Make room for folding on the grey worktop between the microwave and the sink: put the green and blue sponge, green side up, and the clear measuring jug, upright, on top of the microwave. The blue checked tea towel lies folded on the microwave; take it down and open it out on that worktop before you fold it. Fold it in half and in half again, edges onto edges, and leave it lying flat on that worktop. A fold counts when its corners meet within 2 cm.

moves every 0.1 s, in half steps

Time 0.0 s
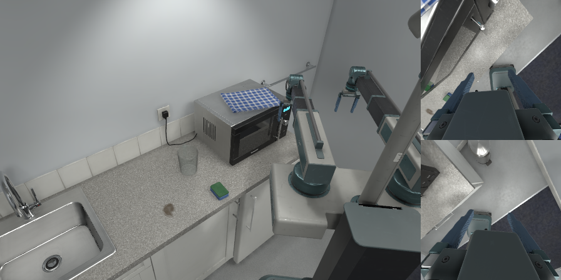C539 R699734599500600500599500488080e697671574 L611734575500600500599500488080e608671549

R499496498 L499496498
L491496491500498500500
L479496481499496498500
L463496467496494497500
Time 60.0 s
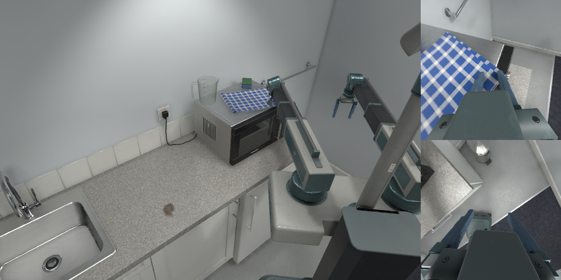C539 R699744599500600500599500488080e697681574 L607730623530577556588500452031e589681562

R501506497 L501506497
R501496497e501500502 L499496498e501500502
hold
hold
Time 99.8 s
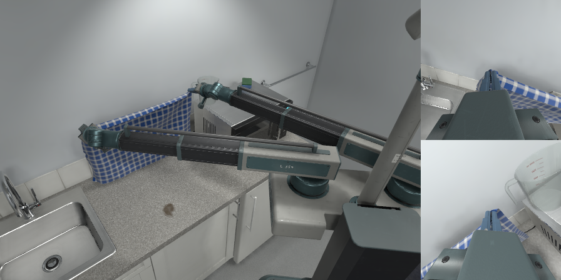C539 R474696593443538573573565522002e531671533 L359696504443538573561461569003e421671455

R531572459468500476500 L531570459468500476500
R534568456468500476500 L535566455469500475500
R537562454469500475500 L536560452469500475500
R538558451469500475500 L536556452468500476500
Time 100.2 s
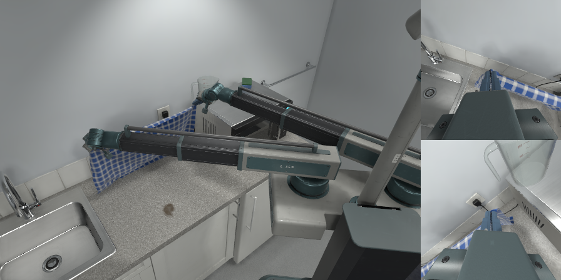C539 R480712585453564561584554508002e531671532 L366712496453564561555467577003e421671454

R540554450468500476500 L539552449468500476500
R541548448469500478500 L541546448469498478500
R543544444470500477500 L543542444469498478500
R547538442469500475500 L547536442469500475500
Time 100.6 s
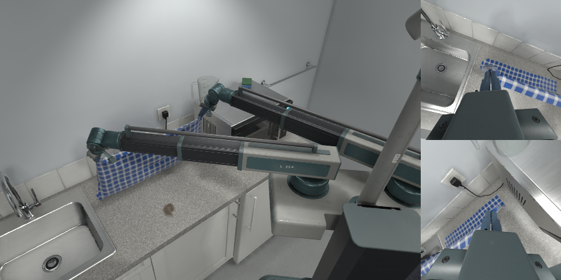C539 R490725572468585541593537497002e531672532 L376726483467585541549478585003e422672454

R548532440469502475500 L547532438469500475500
R548526440470502477500 L547524438470500477500
R546522441470500477500 L546520441470500477500
R544514446471500479500 L543512444471500479500
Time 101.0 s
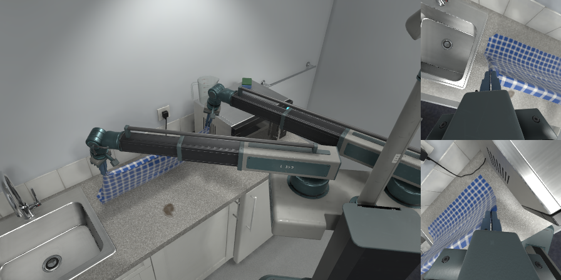C539 R499732561482596523597520490002e531671532 L385732472482596523546488588003e421671454

R539508453476500483500 L538506451476500483500
R529502465482500487500 L529500465482500487500
R521498476488500490500 L519496477488500490500
R512498487 L509496487
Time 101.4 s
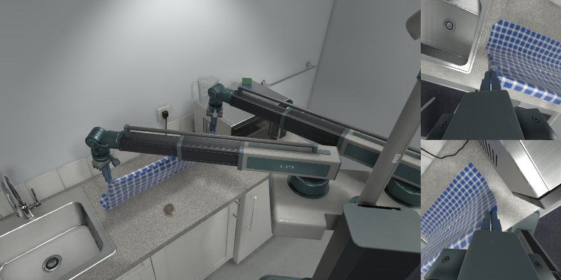C539 R506734552494600507599507488002e531671532 L392734463494600507545496589003e421671454

R504496495
R502496499499500498500 L504494498
hold
hold
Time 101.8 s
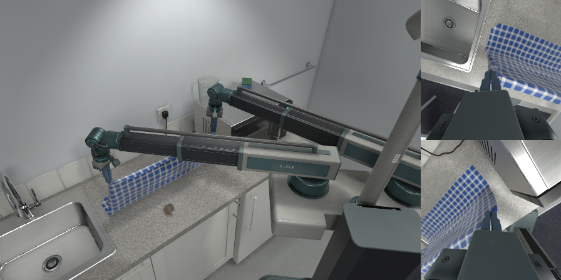C539 R507734551496600506599505488002e530672533 L392735462495600506545497589003e421672454

hold
hold
hold
hold
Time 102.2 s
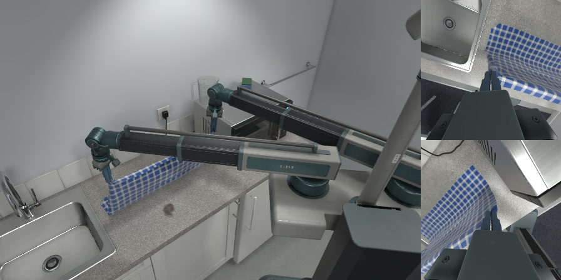C539 R507735551496600506599504488002e530672533 L392735462495600506545497589003e421672454

hold
hold
hold
R503498501 L501496497
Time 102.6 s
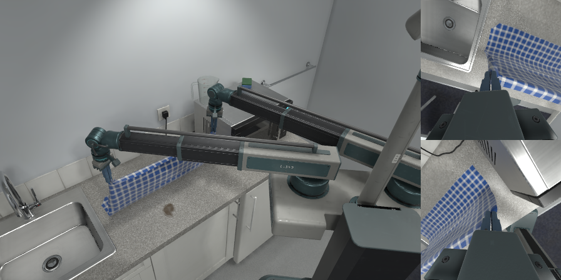C539 R507735551496600506599504488002e530672533 L392735462495600506545497589003e421672454

R503506501e498510501 L501504497e492510502
R502516499e498520501 L502514499e495520503
R502526499e497530499 L502524499e495530503
R504534498e497538499 L502532499500502500500e495538503
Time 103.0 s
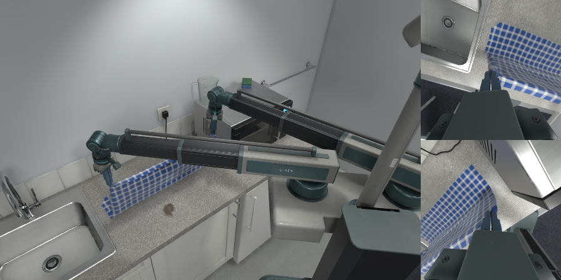C539 R507739551496600506599505488002e530676533 L392739462495600506545497589003e421676454

R504540498e498542501 L502540499e495542503
R502546499e496544502 L502546499e495544503
R502550499e496542502 L501550497e495542503
R502552499e496544502 L503550496e495544503
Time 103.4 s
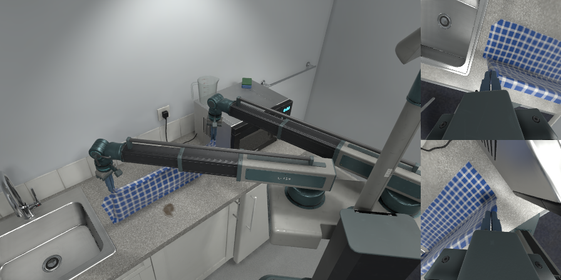C539 R507750551496600505599504488002e530686533 L392750462496600506546497589003e421686454

R502552499e498542501 L504550498e496542502
R504550498e498542501 L502548499e495542503
R504554498e498544501 L502552499e495544503
R502552499e498544501 L502552499e495544503
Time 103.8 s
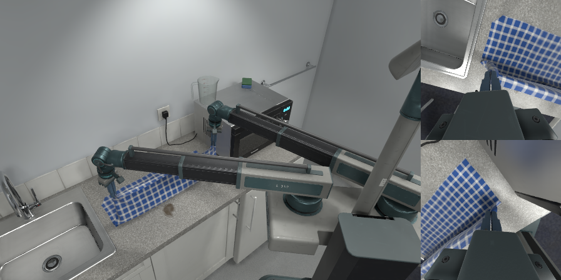C539 R507758551496600505599504488002e530696533 L392759462496600506546497589003e421696454

R502552499e496542502 L502552499e495542503
R502552499e498542501 L502550499e495542503
R502552499e498542501 L501550497e495542503
R502552499e498542501 L501550497e495542503
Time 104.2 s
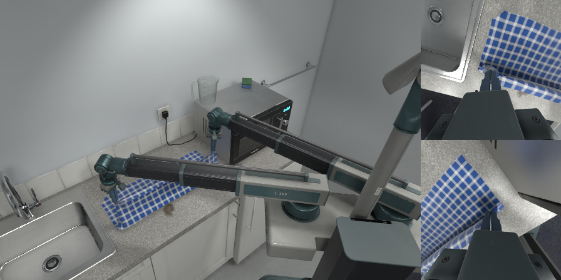C539 R507770551496600505599504488002e530706533 L392770462496600506546497589003e421706454

R502552499e498542501 L501550497e496542502
R502552499e498544501 L502550499e496544502
R504550498e498544501 L502550499e496544502
R504552498e498542501 L502550499e496542502
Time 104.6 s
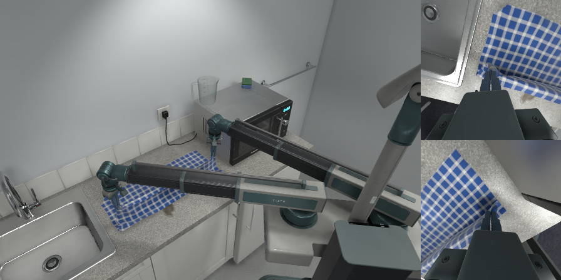C539 R507780551496600505599504488002e530716533 L392780462496600506546497589003e421716454

R502550499e498542501 L502548499e496542502
R502550499e496542502 L502548499e496542502
R502552499e498542501 L502550499e496542502
R502552499e498542501 L502550499e496542502
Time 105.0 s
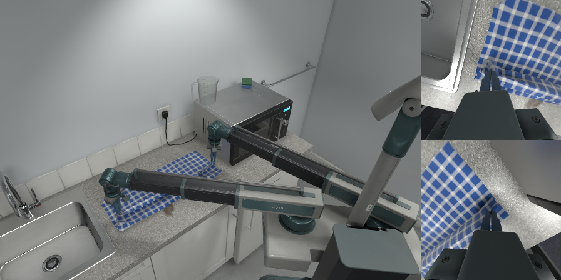C539 R507788551496600505599504488002e530725533 L392789462496600506546497589003e421725454

R502550499e498542501 L501548497e496542502
R502550499e498544501 L501548497e496544502
R502546499e498542501 L502546499e496542502
R502540499e500542500 L502538499e498542501
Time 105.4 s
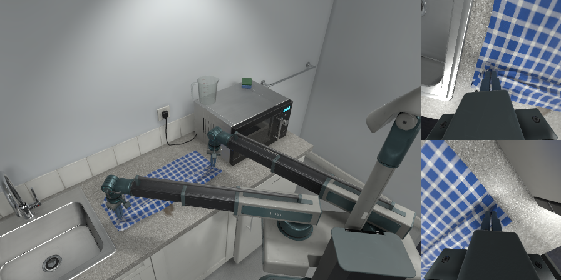C539 R507800551496600505599504488002e530736533 L392800462496600506546497589003e421736454

R502528499e500534500 L502528499e498534501
R502514499e500520500 L503514496e496520502
R502502499
L502496499
hold
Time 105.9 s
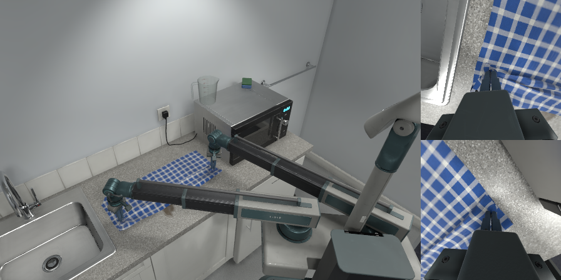C539 R507803551496600506599505488002e530740533 L392803462495600506546497589003e421740454

hold
hold
L500496500504500503500
R502498499496500497500 L499494503508500507500
R504498498494500496500 L497490504513500512500
